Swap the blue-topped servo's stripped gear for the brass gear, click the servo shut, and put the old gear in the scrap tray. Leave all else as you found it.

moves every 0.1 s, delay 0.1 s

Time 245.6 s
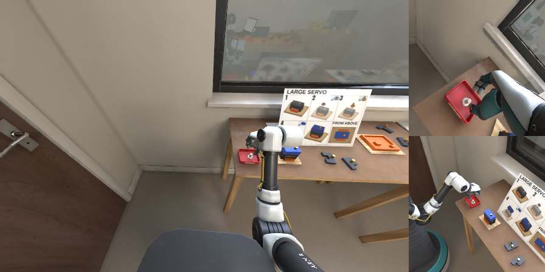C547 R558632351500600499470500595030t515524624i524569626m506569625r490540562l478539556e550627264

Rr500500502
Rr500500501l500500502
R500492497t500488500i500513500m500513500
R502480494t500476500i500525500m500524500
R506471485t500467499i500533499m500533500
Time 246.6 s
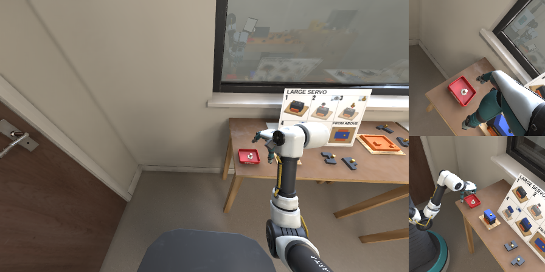C547 R565618337500600500470500595096t515488623i524604625m506606626r490540566l479539560e566627259

R504492483
R501495492
hold
hold
R498499499500499500500
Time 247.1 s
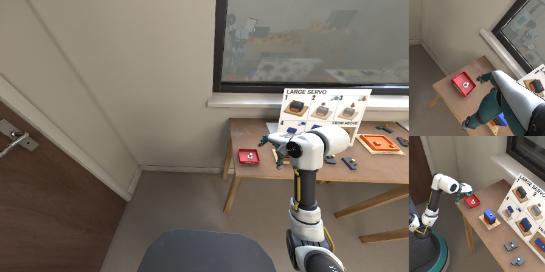C547 R567616331500600499470501595096t515488623i524604625m506606626r490540566l479539560e573626255

hold
hold
hold
hold
hold
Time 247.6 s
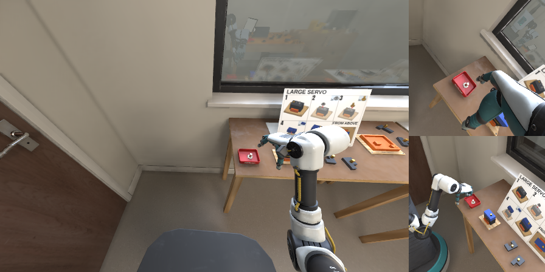C547 R567616331500600499469501595096t515488623i524604625m506606626r490540566l479539560e573626255

hold
hold
hold
hold
hold
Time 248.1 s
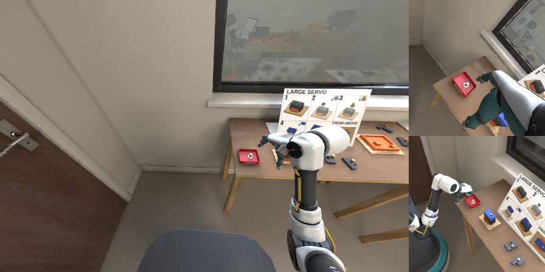C547 R567616331500600499469501595096t515488623i524604625m506606626r490540566l479539560e573626255

hold
hold
hold
hold
hold
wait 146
done
